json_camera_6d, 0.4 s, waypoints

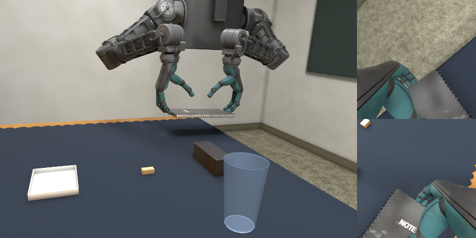R 4 -58 1019, 56 74 36, -78 62 -5, 82, tips 15 -1 125, 21 96 125, 4 97 125, -12 94 121. L 148 -59 1059, -63 77 3, -73 -58 -38, 82, tips 15 1 124, 21 -96 125, 4 -97 125, -12 -93 121. Base. Camera 316, 4 -97 -25
{"right": {"position": [0.004, -0.058, 1.019], "rotation": [0.261, 0.256, -0.931, -0.783, 0.620, -0.049], "gripper": 0.082, "thumb": [0.015, -0.001, 0.125], "index": [0.021, 0.096, 0.125], "middle": [0.004, 0.097, 0.125], "ring": [-0.012, 0.094, 0.121]}, "left": {"position": [0.148, -0.059, 1.059], "rotation": [0.273, 0.260, -0.926, -0.726, -0.576, -0.376], "gripper": 0.082, "thumb": [0.015, 0.001, 0.124], "index": [0.021, -0.096, 0.125], "middle": [0.004, -0.097, 0.125], "ring": [-0.012, -0.093, 0.121]}, "base": [0.000, 0.000, 0.000]}

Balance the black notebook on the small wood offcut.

{"right": {"position": [0.013, -0.058, 1.022], "rotation": [0.269, 0.255, -0.929, -0.764, 0.644, -0.044], "gripper": 0.066, "thumb": [0.015, -0.001, 0.125], "index": [0.021, 0.080, 0.126], "middle": [0.005, 0.080, 0.125], "ring": [-0.012, 0.095, 0.121]}, "left": {"position": [0.138, -0.061, 1.057], "rotation": [0.268, 0.257, -0.929, -0.708, -0.601, -0.371], "gripper": 0.067, "thumb": [0.015, 0.001, 0.124], "index": [0.021, -0.080, 0.126], "middle": [0.004, -0.079, 0.124], "ring": [-0.013, -0.094, 0.121]}, "base": [0.009, 0.000, -0.016]}
